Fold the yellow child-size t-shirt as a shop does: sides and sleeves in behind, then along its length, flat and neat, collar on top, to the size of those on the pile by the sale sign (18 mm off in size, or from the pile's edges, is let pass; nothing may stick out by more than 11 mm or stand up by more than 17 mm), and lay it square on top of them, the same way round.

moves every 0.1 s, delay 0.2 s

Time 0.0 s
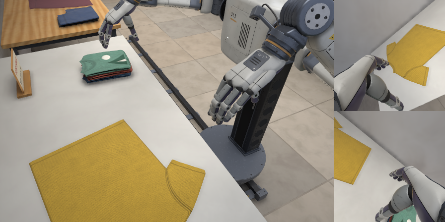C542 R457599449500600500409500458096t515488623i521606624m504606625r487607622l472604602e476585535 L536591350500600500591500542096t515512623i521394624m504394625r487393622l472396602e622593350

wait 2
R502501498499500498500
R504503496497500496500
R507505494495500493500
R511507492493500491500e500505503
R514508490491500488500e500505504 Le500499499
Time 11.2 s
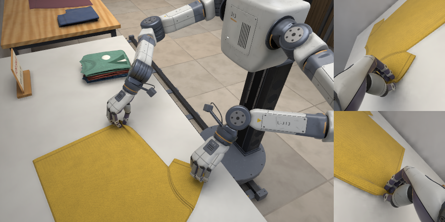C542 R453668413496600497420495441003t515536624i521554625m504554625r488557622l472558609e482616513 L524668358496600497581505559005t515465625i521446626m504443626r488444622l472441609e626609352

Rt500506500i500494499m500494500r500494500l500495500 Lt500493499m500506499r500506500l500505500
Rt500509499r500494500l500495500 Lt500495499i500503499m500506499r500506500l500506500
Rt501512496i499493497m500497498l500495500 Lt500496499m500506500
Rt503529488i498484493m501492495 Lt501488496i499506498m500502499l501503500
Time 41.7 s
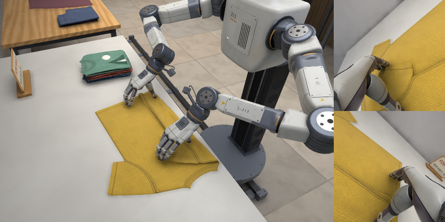C542 R470667448492600495413491451096t516480620i521604625m504607626r488607622l472602603e479614544 L503667382492600496587509549096t515520620i521395624m504394625r487393621l472396602e599614352

R501501501 L498501499t500494502
R500501500501500499500 L497501499501500499500t500495502
L497500498
R498501499500500499500 L497501498
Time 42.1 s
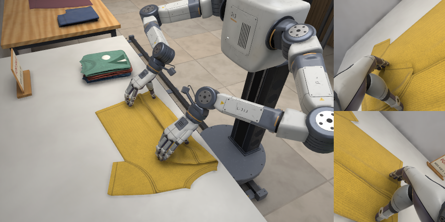C542 R471667448494600497413493451096t515489623i521604625m504607626r488607622l472603603e479614544 L503667382494600496587507549096t515512623i521395624m504394625r487393621l472396602e598614352

R498501499 L497501498500500500500
R497501498t499501500 L497501498
R497501498t499500500 L497501498500500499500t500499500
R497501498501500499500 L497501498
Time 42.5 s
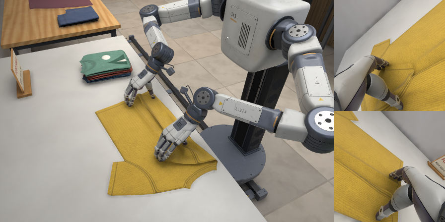C542 R470667448495600497413494451096t515490624i521604625m504607626r488607622l472603603e479614544 L501667381494600497587506549096t515511623i521395624m504394625r487393621l472396602e597614352

R496501498 L497500498
R496501498t500500499 L497500498500500500500
R497500498t500500499e499496499 L496501498t500499500
R497500498 L496501498
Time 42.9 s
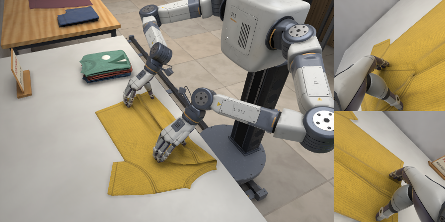C542 R469667447496600498413496451096t515489623i521604625m504607626r488607622l472603603e479614543 L500667381495600497587505549096t515511623i521395624m504394625r487393621l472396602e597614352

R497500498500500500500t500499500 L497500499t499500500
R497501498 L498500499501500500500t499501499
R497500498500500499500 L497500498t499503499
R497500498 L497501497500500499500t500505498
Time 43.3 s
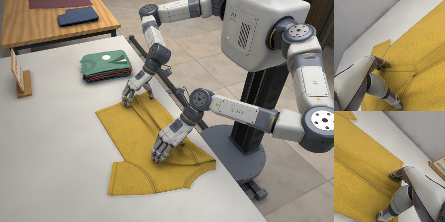C542 R468668447497600498413496451096t515488622i521604625m504607626r488607622l472603603e478613542 L499667380496600497587505549096t515511623i521395624m504394625r487393621l472396602e596614352

R497500498 L497500498
R497500499t501501500 L497500499t500501500
L498500499t500497502
R499500500
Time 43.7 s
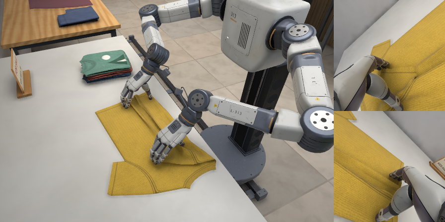C542 R467668446497600498413497451096t515487623i521604625m504607626r488607622l472603603e478613542 L498667379497600498587504549096t515516621i521395624m504394625r487393621l472396602e595614352

Lt500497501
Lt500498501
hold
Rt499500501
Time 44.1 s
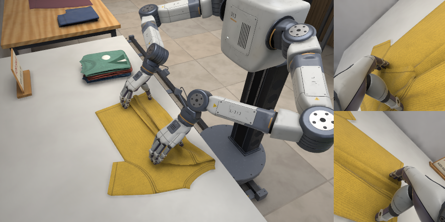C542 R466667446497600498413497451096t516488623i521604625m504607626r488607622l472603603e478613542 L497667379497600498587504549096t515513623i521395624m504394625r487393621l472396602e594614353

Rt499500500
Rt499500500
Lt500499501
hold
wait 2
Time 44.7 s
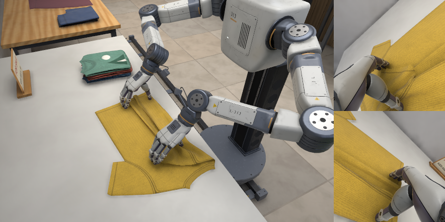C542 R466667446497600498413497451096t515488623i521604625m504607626r488607622l472603603e478613542 L497667379497600498587504549096t515512623i521395624m504394625r487393621l472396602e594614352

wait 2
Rt500501500
Rt500503500
Rt500504501
hold
Rt500502500
hold
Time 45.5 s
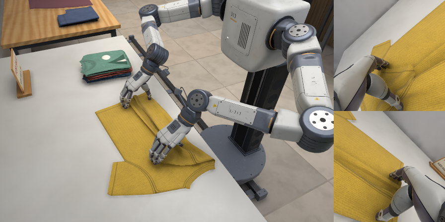C542 R466667446497600498413497451096t515491623i521604625m504607626r488607622l472603603e478613542 L497667379497600498587504549096t515512623i521395624m504394625r487393621l472396602e594614352

Rt500501500 Lt500500499
Lt500502499
Lt499503498
Lt500501500
Lt500499501
hold
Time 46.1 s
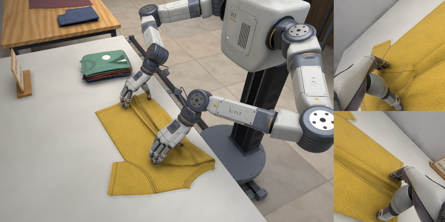C542 R466667446497600498413497451096t515492623i521604625m504607626r488607622l472603603e478613542 L497667379496600498587504549096t515514621i521395624m504394625r487393621l472396602e594614352

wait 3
Lt500499501
hold
L500500500
R501499501499500503500 L502499501499500503500t500499500
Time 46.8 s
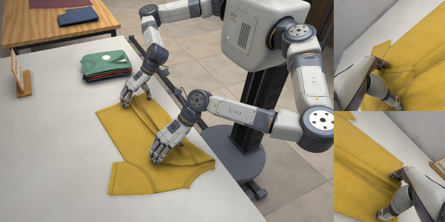C542 R466667446497600498413497451096t515492623i521604625m504607626r488607622l472603603e478613542 L497667379497600498587504549096t515512623i521395624m504394625r487393621l472396602e594614352

R502498501497500506500 L504498502497500505500
R504497502496500507500 L506498503497500505500
R505497502497500505500 L506498503497500505500
R505499502498500504500 L505498504498500504500
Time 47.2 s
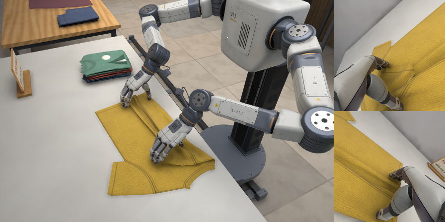C542 R466667446493600496413492451096t516492623i521604625m504607626r488607622l472603603e478613543 L498667379493600496587508549096t515512623i521395624m504394625r487393621l472396602e596614352

R504500502 L505499504499500503500
R504500503499500501500 L506500503t500501500
R504500503t501500500 L506500503
R504500503 L505500503
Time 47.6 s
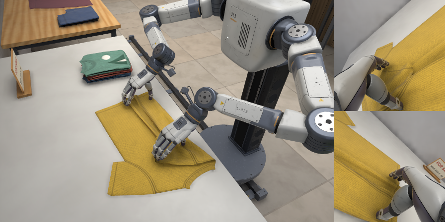C542 R468666447487599493414485451096t515492623i521604625m504607626r488607622l472603603e479614545 L501666381487599493586515549096t515511623i521395624m504394625r487393621l472396602e600614352

R505500502 L505501503e502497499
R505500502 L505501503
R504501502 L505500503
R503501503 L505500502
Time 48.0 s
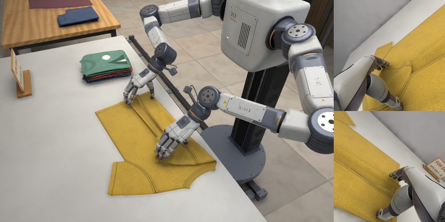C542 R470666448487599492414485452096t516493623i521604625m504607626r488607622l472603603e479615545 L503666382487599493586515549096t515512623i521395624m504394625r487393621l472396602e601614352

R504500502 L505500502t500501500
R503500502 L504501502
R503500501 L503501502
Rt499500500
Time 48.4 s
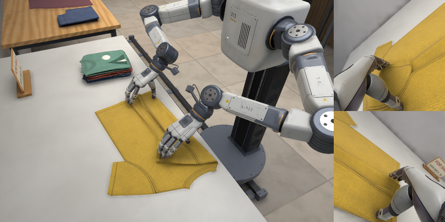C542 R472666449487599492414485452096t516492623i521604625m504607626r488607622l472603603e479615546 L505666383487599493586515549096t515512623i521395624m504394625r487393621l472396602e602613352

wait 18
Rt501500500
hold
hold
hold
hold
hold
Lt500501499
Rt499500500
hold
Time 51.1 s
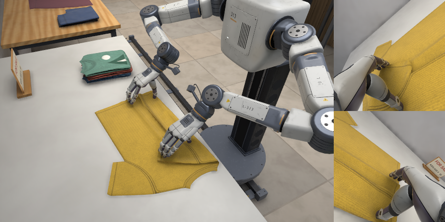C542 R472666449487599492414485452096t516492623i521604625m504607626r488607622l472603603e479615546 L505666384487599493586515549096t515512623i521395624m504394625r487393621l472396602e602613352

L500500500t500501499
Lt500502499
Rt500501501i500499500m500499500r500498500l500499501 Lt499499499i500501500m500502500r500502500l500501500
R500499500t500518502i500488501m500488500r500488500l500490505 L500499500t500484502i500512501m500513500r500513500l501509505
R500497500t500516501 L500497500t500483503i500512501l500508504
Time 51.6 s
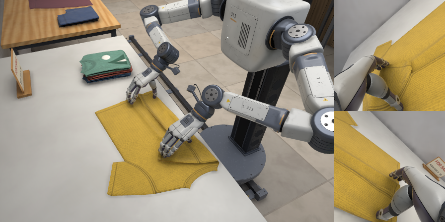C542 R472666449487599492414485452096t515492623i521604625m504607626r488607622l472603603e479615546 L505666384487599493586515549096t515514622i521395624m504394625r487393621l472396602e602614352

R500495500t500512500i500491499m500489500r500489499l500491504 L500494500i500510500m500512500r500512500
R500493500t500508499i500493499m500489500r500489500l500489502e498493500 L500493500t500490501i500509499m500512500r500512500l500511503
R499492500t499511500i500490500m500488500r500488500l500489501 L500492500t500494499i500510499m500512500r500512500l500513502
R499491499t499513500i500488500m500488500r500488500l500487500 L499492499500501499500t500499498i500510500m500512500r500512500l500512501
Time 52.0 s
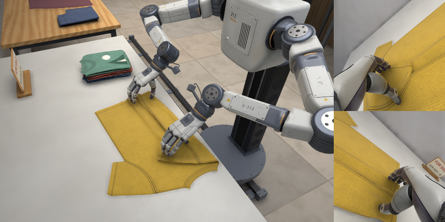C542 R473664449487599492414485452069t516508625i521591626m504594626r488594621l472592608e479614546 L505664384487599493586515549073t515496627i521409626m504408625r488408621l473407608e602613351

R495490497501499499500t500510500i500488500m500488500r500488500l500488500 L495490497500502498500t500491499i500512500m500512500r500512500l500507499
R489488494502498498500t500509500i500488500m500488500r500488500l500493500 L489488494501503498500t500490500i500512500m500512500r500512500l500508499
R482488490502499497500t500502500i500493500m500488500r500489500l500494500 L482487491502504498500t500489500i500507500m500505500r500505500l500503500
R477489487501499497500t500502500i500494500m500494500r500495500l500496500 L477489488502504497500t500489500i500505500m500505500r500504500l500504500
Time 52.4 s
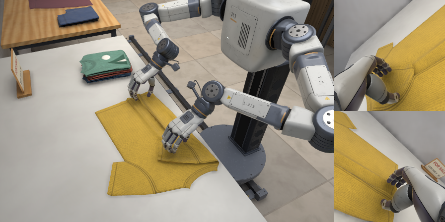C542 R471660448488599493414486451041t515521625i521577626m504578626r488578622l472575609e478611545 L504660383488599493587513547051t515489624i521423625m504424625r488424622l473421609e601611351

R475491487501499497500i500498500m500499500r500496500 L475491486501504497500t500498500i500502500m500501500l500503500
R476495488501499498500t501510498i500494499m500499499e498492490 L475495485501506498500t501492498i500507499m500505499e486494501
R478498488501499499500t500502500i500498500 L474498482501507499500t500498500i500502500m500501500e487493501
R478499489501500499500t501508498i500494499m500496499 L472499479500508499500t501489498i500505499m500502499e486497502
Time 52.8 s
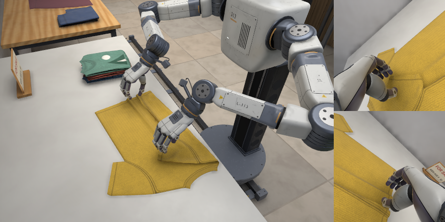C542 R462656444493600495414491449031t515524625i521570626m504570626r488570622l472571609e477607541 L495656378492600496590509542035t515479624i521430625m504429625r488429622l473427609e595609351

R478500489501500499500t500497500i500501500m500499500 L471500476500509499500t500502501i500498501m500499501e484499503
R478500488500500499500t500497500 L470500474500509499500t500501501
R479500489500500499500t499495501 L471501472500509499500t499504501
R479500489500499499500 L471500473500509499500i500499500
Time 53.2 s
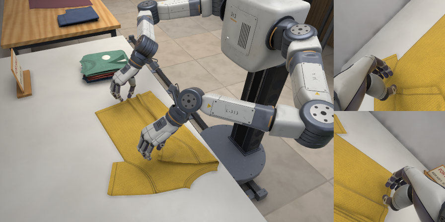C542 R453656439494600497415494448023t516529623i521566625m504568625r488568622l472571609e477606536 L483656369494600498595506530027t516474624i521433625m504431625r488430622l473428609e588608353

R480500490 L472500475500509499500
R481501490500500499500 L474500478500509500500
R482501491501500499500 L476501482500508500500
R483501492 L479501486500507499500
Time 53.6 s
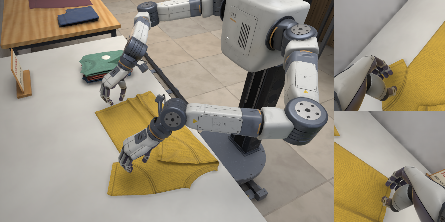C542 R444656434496600497415495448028t515525624i521568625m504568625r488568622l472571609e477606531 L471656358496600499598504517031t515476624i521431626m504430626r488430622l473428609e578608356

R485501493 L482502490500506499500
R486503494500500499500e501498490 L485504492500504499500
R488505495e501498491 L487505494500503500500
R489506495 L489506495499503500500
